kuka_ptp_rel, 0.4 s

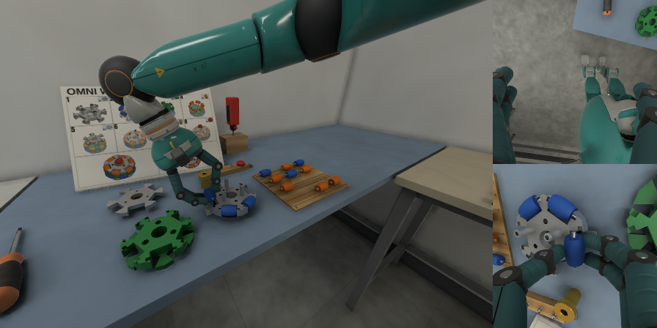R joints 84 39 -83 81 -95 99 158, 463 -187 56, -19 -36 -91, 11 92 -38, 18, tips 0 -19 145, 12 16 146, -12 16 146. L joints 128 79 -78 102 -54 109 -33, 361 240 453, 0 0 -100, 0 -100 0, 126, tips 0 75 145, 12 -74 147, -12 -74 147. Torso joints 482. Base. Head -40 26. Camera 179 -59 268, 69 -58 -43, -64 -77 0

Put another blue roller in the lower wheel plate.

R: PTP_REL {A1 -0.56, A2 -0.77, A3 -0.35, A4 -1.53, A5 -0.10, A6 -0.25, A7 -0.88}
R: GRIP(2.6)
